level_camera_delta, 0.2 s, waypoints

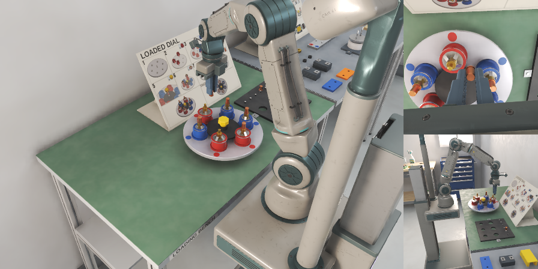R 36 721 1097, 1 100 0, 66 -1 75, 12. Base. Camera 885, 0 64 76, 100 0 0

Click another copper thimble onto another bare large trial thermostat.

R479498475499500500488 B500500500
